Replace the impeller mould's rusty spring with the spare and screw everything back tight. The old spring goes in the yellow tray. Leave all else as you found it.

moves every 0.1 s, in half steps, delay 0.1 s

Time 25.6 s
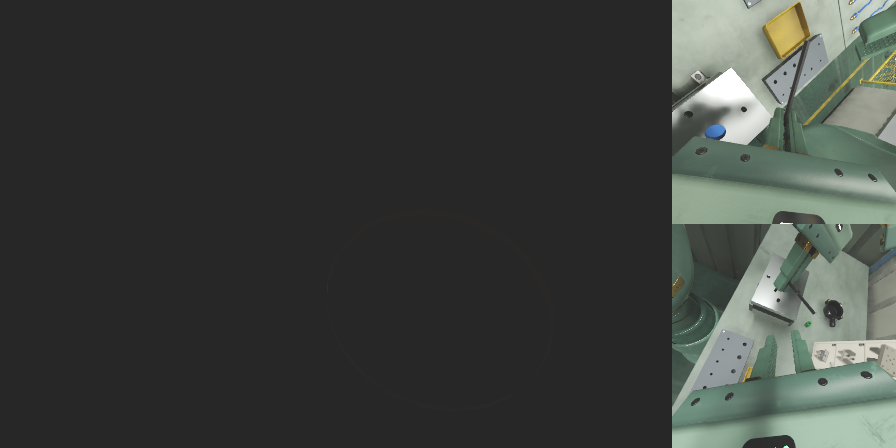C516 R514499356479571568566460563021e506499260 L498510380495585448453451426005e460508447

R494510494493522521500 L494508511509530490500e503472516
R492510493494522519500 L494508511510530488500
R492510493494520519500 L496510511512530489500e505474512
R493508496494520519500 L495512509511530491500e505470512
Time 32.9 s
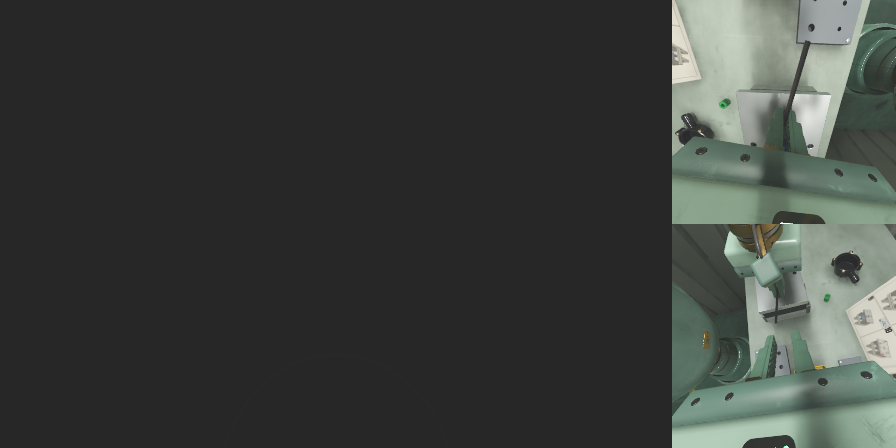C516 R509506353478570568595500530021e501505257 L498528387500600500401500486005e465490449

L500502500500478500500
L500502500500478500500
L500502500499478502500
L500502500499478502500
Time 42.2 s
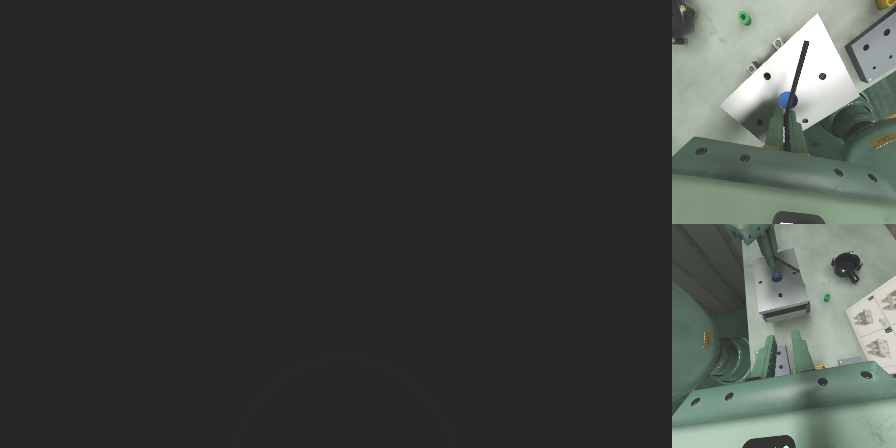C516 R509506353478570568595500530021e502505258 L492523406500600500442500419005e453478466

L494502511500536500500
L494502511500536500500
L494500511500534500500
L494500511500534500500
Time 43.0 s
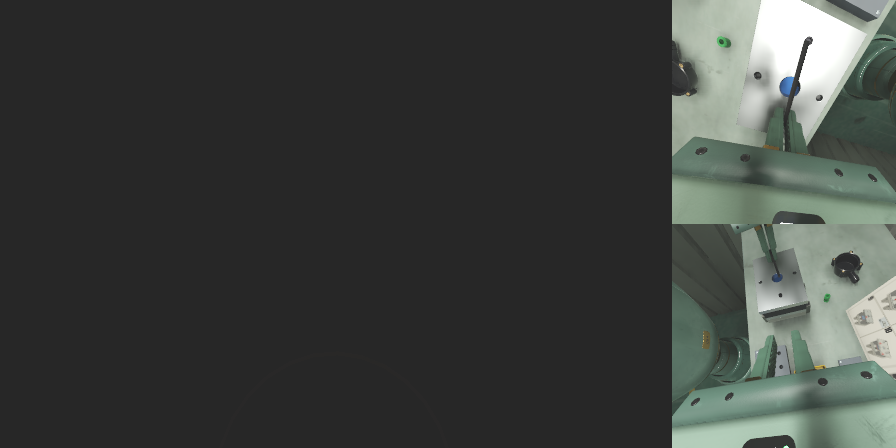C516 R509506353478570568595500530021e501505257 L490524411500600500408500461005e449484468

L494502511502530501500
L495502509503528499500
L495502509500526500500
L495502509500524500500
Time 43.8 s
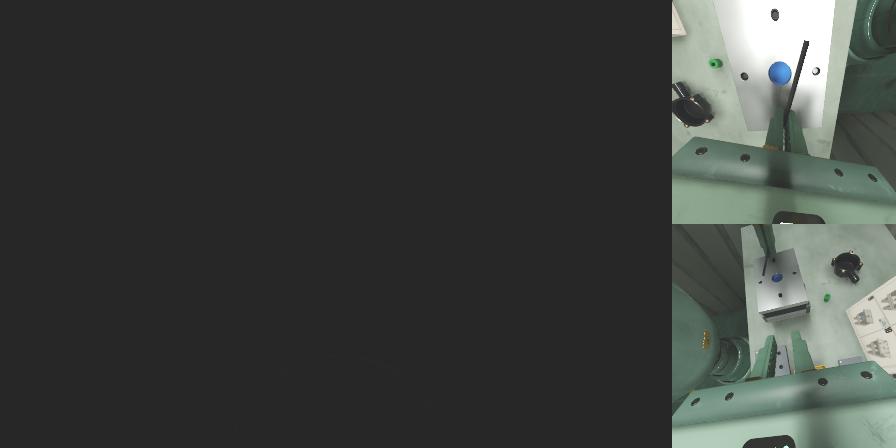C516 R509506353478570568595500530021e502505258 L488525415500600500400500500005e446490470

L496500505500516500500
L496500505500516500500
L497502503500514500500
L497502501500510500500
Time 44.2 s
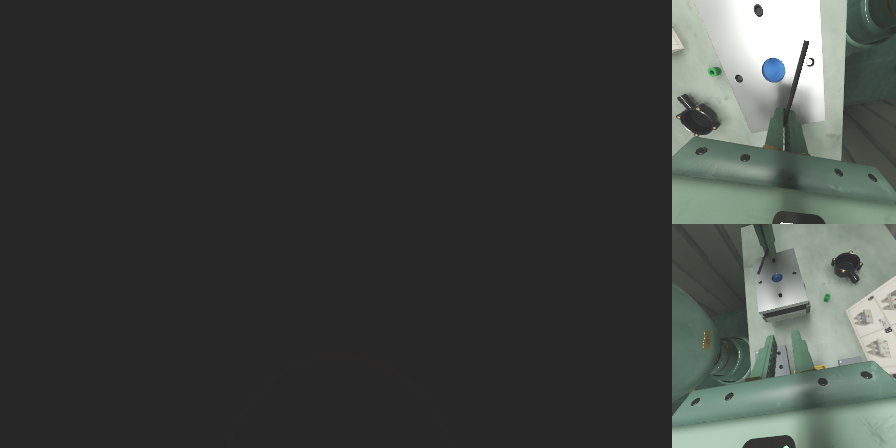C516 R509506353478570568595500530021e502505258 L488525416500600500401500514005e445491470

L497502501
L497504501500502500500e497498503
L500506500
L500504500
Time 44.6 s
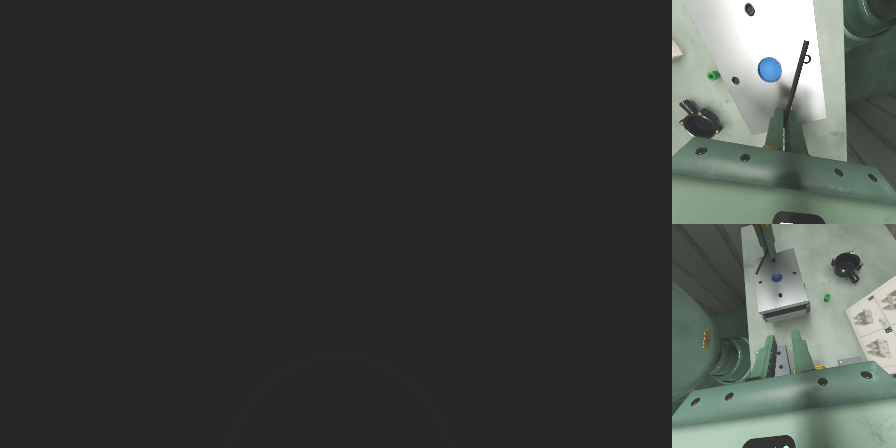C516 R509506353478570568595500530021e502505258 L487526417500600500402500519005e444491471

hold
hold
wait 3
L498502499
hold
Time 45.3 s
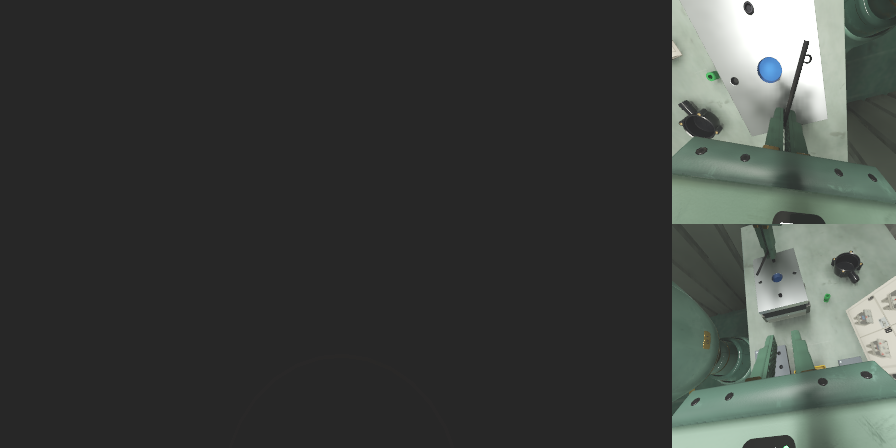C516 R509506353478570568595500530021e502505258 L488527417500600500402500519005e444492471

L498502499
L500502500
L500504500
hold
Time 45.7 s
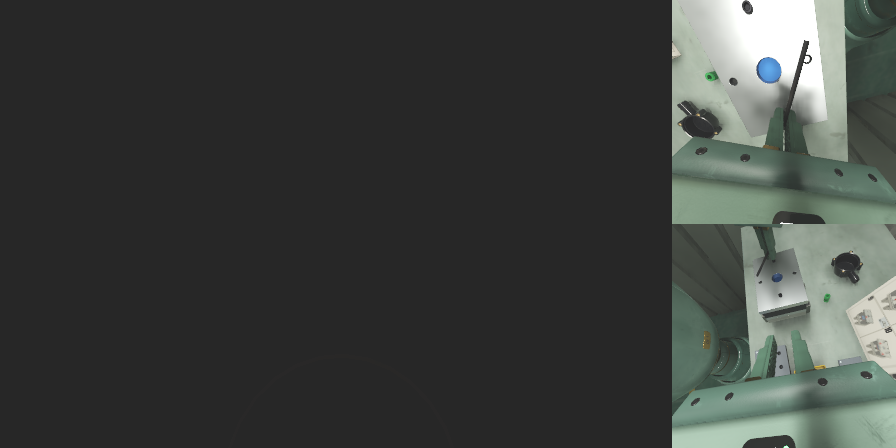C516 R509506353478570568595500530021e502505258 L488528417500600500402500519005e444492471

L498502499
L498502499
L498504499
hold
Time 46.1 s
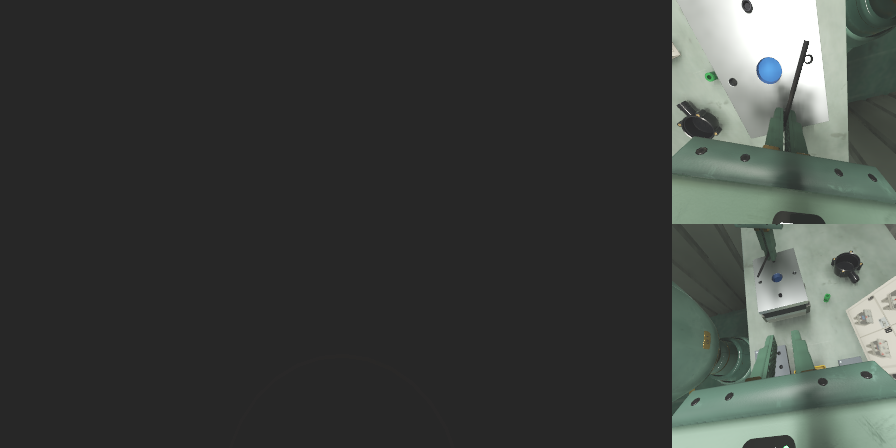C516 R510506353478570568595500530021e502505258 L488528417500600500402500519005e444493471

L498502499
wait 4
L498502499500490500500
L498502499500480500500
L501502498500476500500
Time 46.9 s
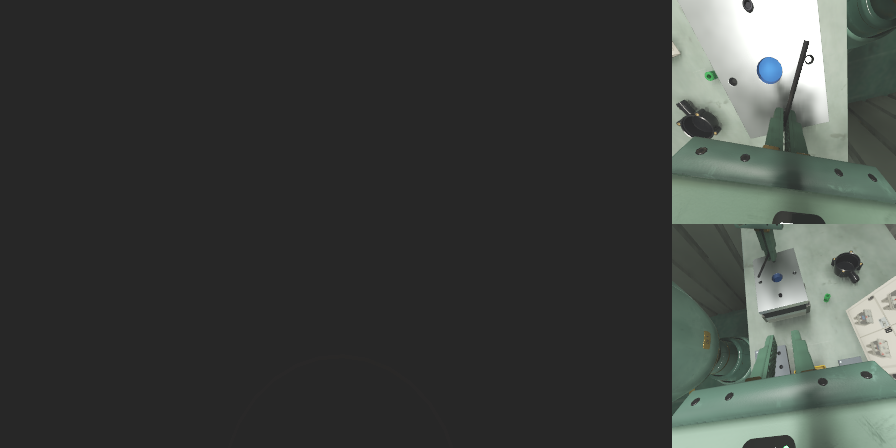C516 R509506353478570568595500530021e502505258 L488528417500600500401500514005e443492471

L501502498499474502500
L501502498499474502500
L501502498500474500500
L500502500498474499500
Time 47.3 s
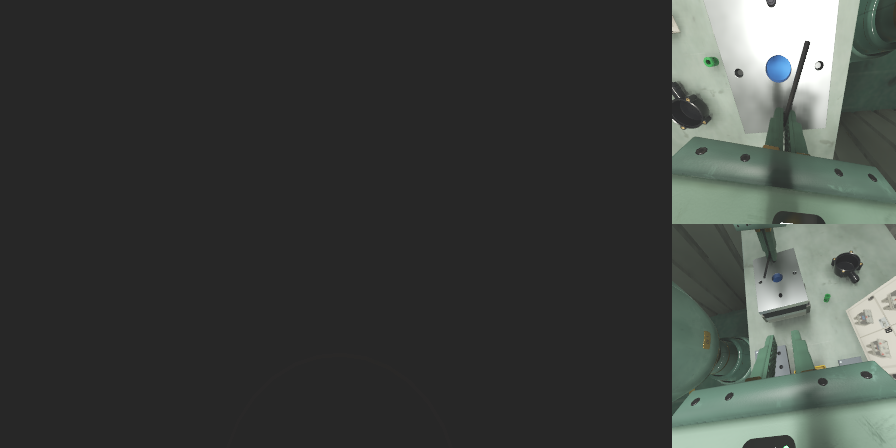C516 R509506353478570568595500530021e502505258 L488528417500600500400500498005e444491471

L500502500498474499500
L500502500500474500500
L500502500500476500500
L500502500500476500500
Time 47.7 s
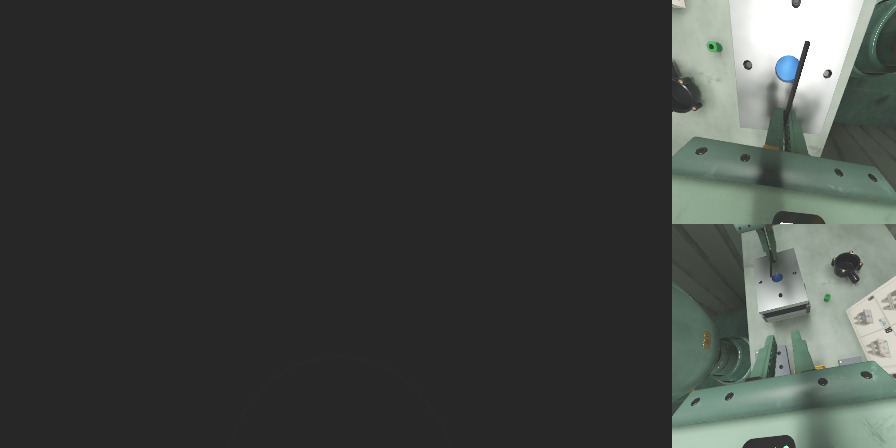C516 R509506353478570568595500530021e502505257 L488528417500600500402500478005e443489472

L500502500499474502500
L500502500499470502500
L500502500500466500500
L500502500500464500500e500498500
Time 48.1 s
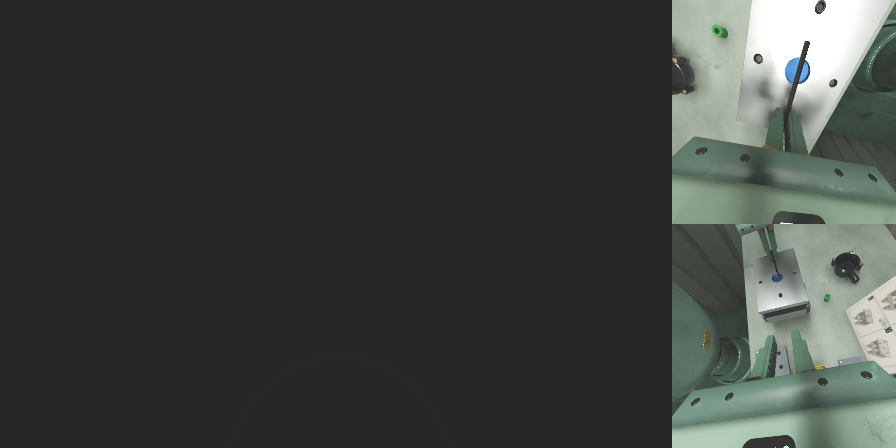C516 R509506353478570568595500530021e502505258 L489528417500600500408500460005e444487472

L500502500500464500500
L500502500500464500500
L500502500500464500500
L500502500499464502500
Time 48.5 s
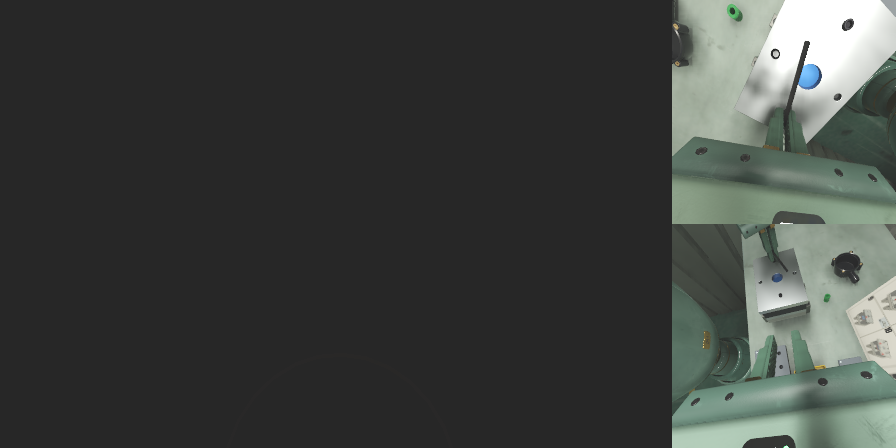C516 R509506353478570568595500530021e502505258 L489528417501600500422501437005e444485472

L500502500499462502500
L498502499500462500500
L498502499500464500500
L498502499499464502500
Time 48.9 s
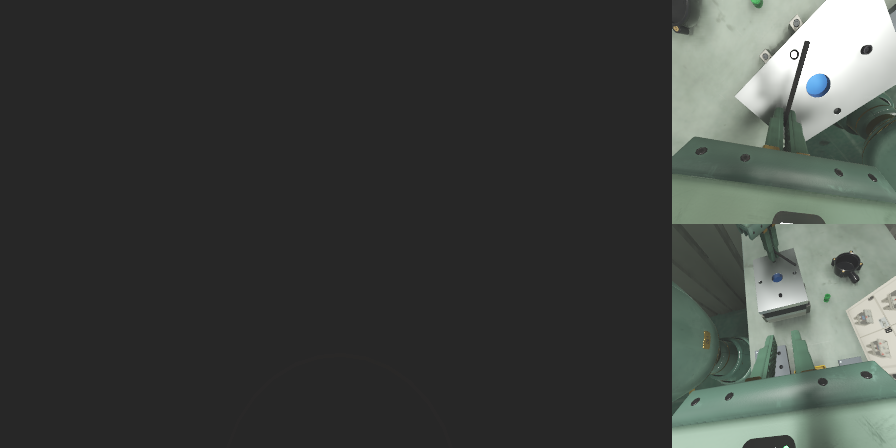C516 R509506353478570568595500530021e502505258 L489528417500600501443501418005e444483473

L498502499497464501500
L498502499498464499500
L498502499500464500500e497500501
L497502501499464502500
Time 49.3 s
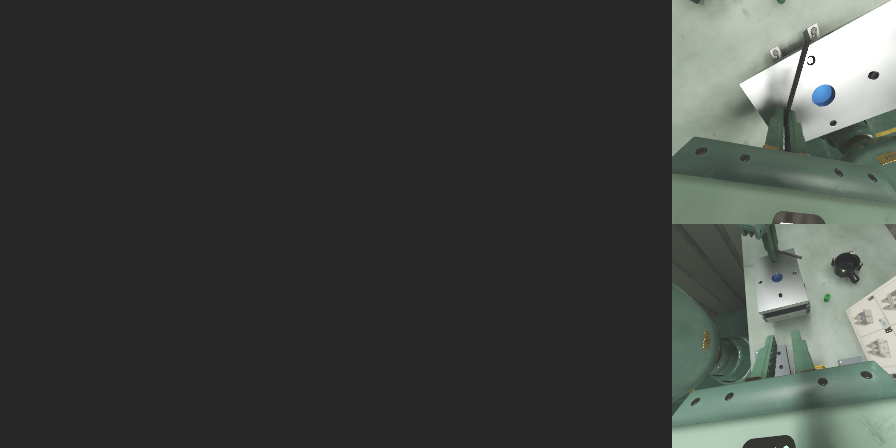C516 R509506353478570568595500530021e502505258 L490528418501600500467500406005e443480473

L497502501499464502500
L497502501500462500500
L498502499500462500500
L498502499499464502500
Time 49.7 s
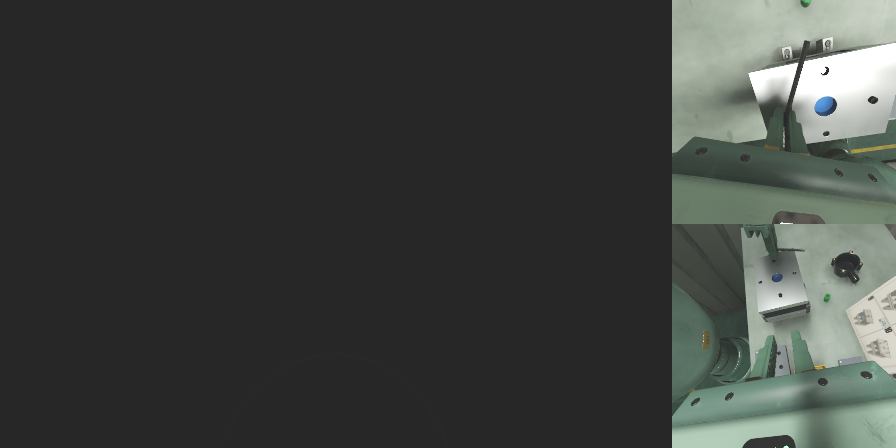C516 R509506353478570568595500530021e501505257 L490528418500600500494500400005e443479473

L498502499499464502500
L497502501500464500500
L497502501500464500500
L497502501500464500500
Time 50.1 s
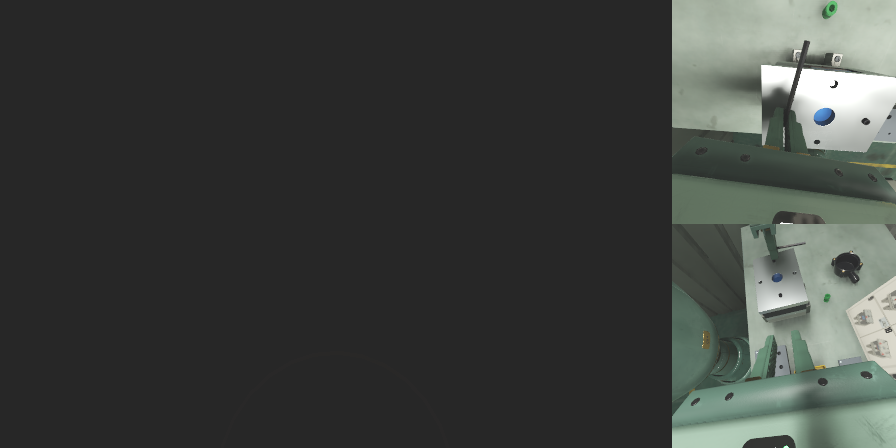C516 R509506353478570568595500530021e501505257 L490528419500600500521500402005e443477474

L497502501500464500500
L497502501500464500500
L498502499499464502500
L498502499499462502500
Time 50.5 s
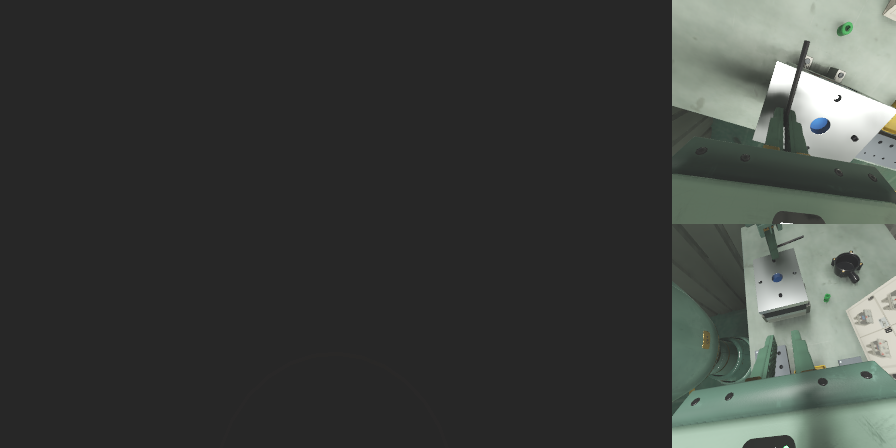C516 R509506353478570568595500530021e501505257 L489528419500600501546500411005e442474474

L498502499498462499500
L498502499498464499500e497502503
L498502499500464500500
L496502499500464500500
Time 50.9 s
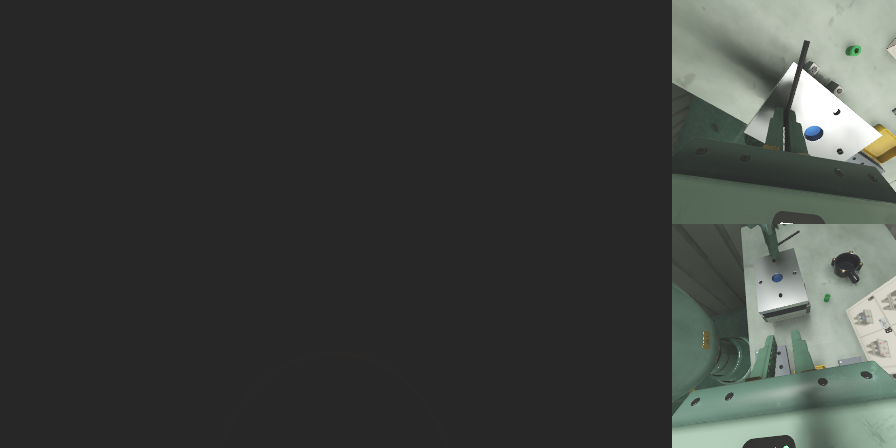C516 R509506353478570568595500530021e502505258 L489528420500600500568500427005e442473474

L497502497500464500500
L497502497500464500500
L497502497498468499500
L499500497497488501500
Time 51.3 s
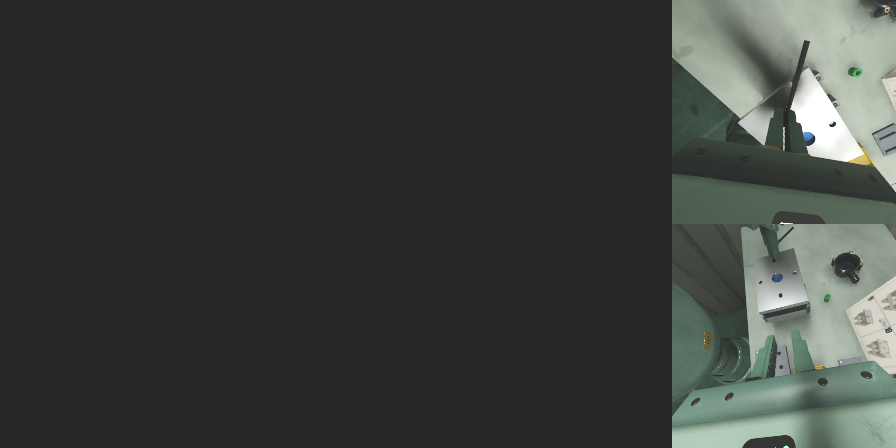C516 R509506353478570568595500530021e502505258 L489528420500600501587500451005e441471474

L499498497499508502500
L499492497500510500500
L499486497
L499484497
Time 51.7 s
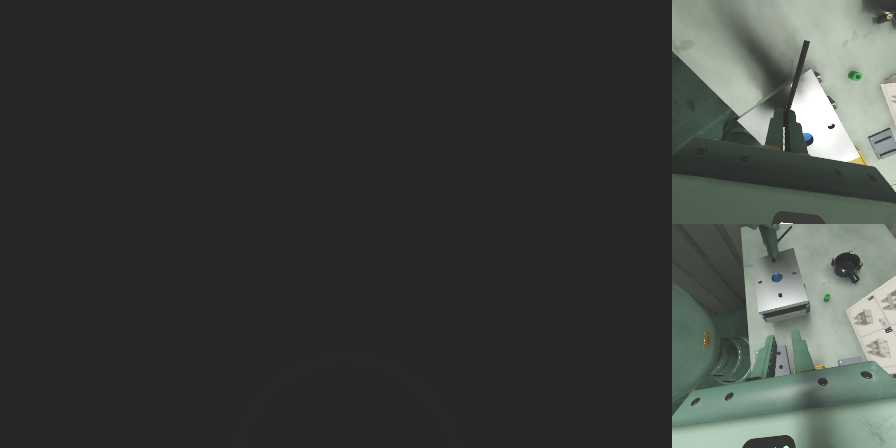C516 R510506353478570568595500530021e502505258 L489527420500600500586500449005e441470474

L501484498
L501486498
L498492499
L498496499
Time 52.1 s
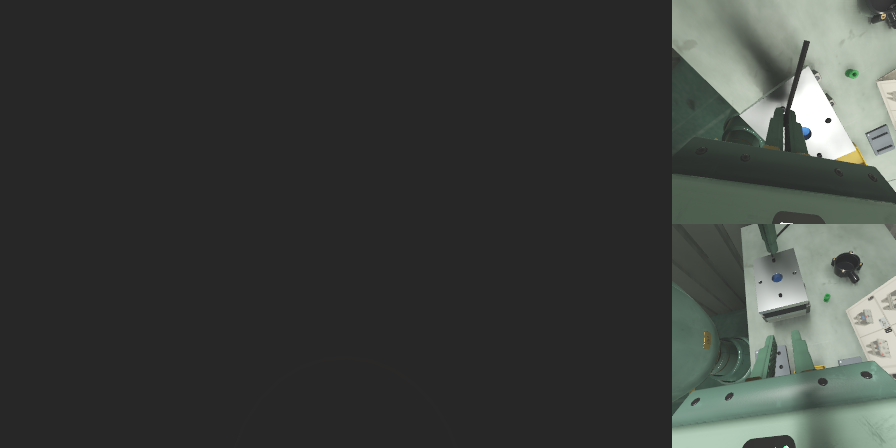C516 R509506353478570568595500530021e502505258 L489525419500600500586500449005e442468474

hold
hold
R506500500500498500506 L498498493500508500500
R512502502500494500512 L497496484500516500500
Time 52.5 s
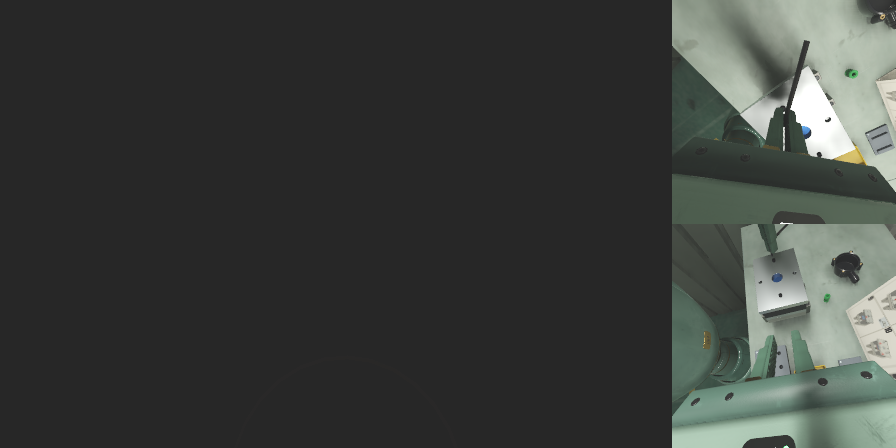C516 R510506353478570568595500531021e502505258 L489524419500600500586500449005e442468474

R516504503500492500500 L497496478500520500500
R520504504500490500506 L495496475500522500500
R524506504500490500500 L495496471500524500500
R526506504500488500506 L494496467500524500500
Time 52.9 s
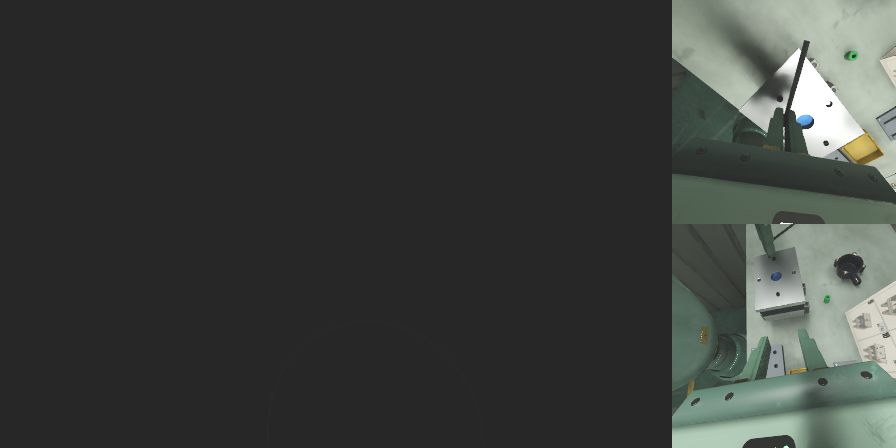C516 R514507354473570566593500537039e503504260 L488524414500600500577500436005e444468472

R528506505500488500500 L493496462500526500500
R530506505500488500506 L493496458498528499500
R532506504501486498500 L494498454498528499500e528508478
R532506504501486498506 L492498451500528500500
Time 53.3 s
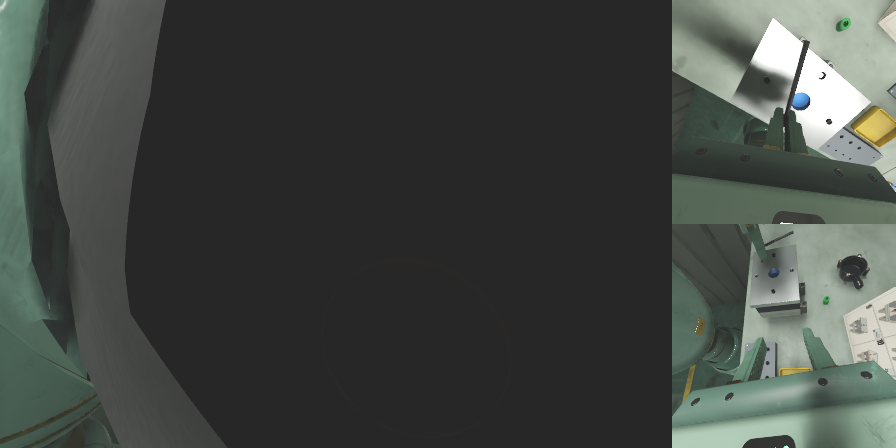C516 R520509355467570563589501546051e506502263 L487523406500600500562500422005e449468469

R532508504500488500500 L494498448500530500500
R530508503498490499506 L494500446500530500500
R526506504499490497500 L493500443500530500500
R522504505501490498506 L490502440498532499500e539512458
